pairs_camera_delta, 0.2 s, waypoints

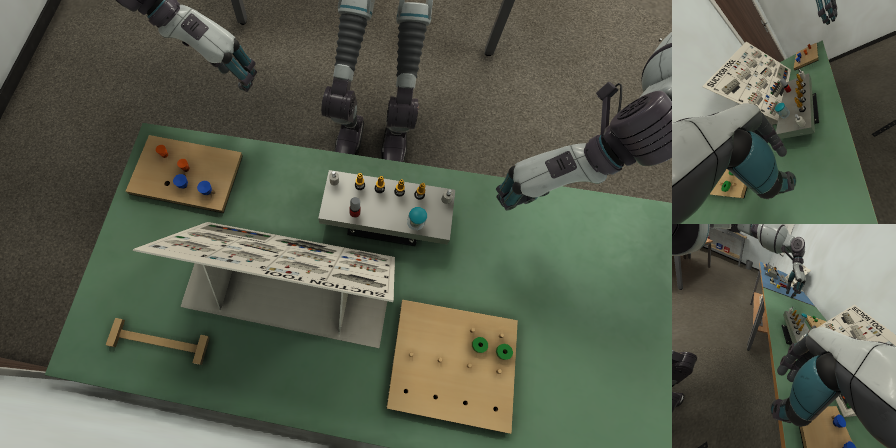R -216 -321 998, 18 30 94, 80 52 -32, 42, tips 21 27 153, 34 89 155, 9 89 155. L 351 -52 897, 3 35 93, 97 -24 6, 17, tips 21 -32 153, 23 -84 155, 8 -55 93. Base. Camera 1772, -3 -36 -93

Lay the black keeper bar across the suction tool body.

R: position x=-63 y=-52 z=+31 rotation rx=-2.5 ry=-8.6 rz=-13.2 grip=-1 thumb thumb_x=+0 thumb_y=+0 thumb_z=+0 | L: position x=-1 y=+0 z=+0 rotation rx=-0.4 ry=+0.2 rz=-0.2 grip=-1 thumb thumb_x=+0 thumb_y=+0 thumb_z=+0 index index_x=+0 index_y=+0 index_z=+0 middle middle_x=+0 middle_y=+0 middle_z=-1 | base forward=+0 left=+0 turn_left=+0.0
